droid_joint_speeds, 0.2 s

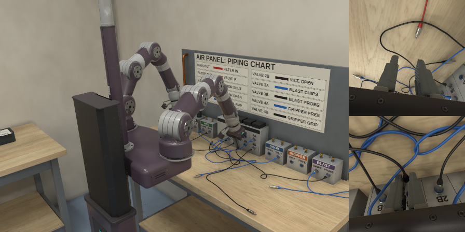R joints -19 66 9 66 -17 21 35, 618 -25 48, 34 0 -94, 1 100 1, 11. L joints 14 29 26 95 26 35 -119, 448 230 138, 3 -25 -97, 99 13 -1, 32. Torso joints 798. Base. Camera -622 -1046 802, 59 74 -34, 77 -64 -6

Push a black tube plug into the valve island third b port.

[0.00, 0.02, -0.02, -0.03, 0.03, 0.03, -0.03, 0.99, 0.00, 0.00, 0.00, 0.00, 0.00, 0.00, 0.00, 0.66, 0.000, 0.000, 0.000, 0.00]
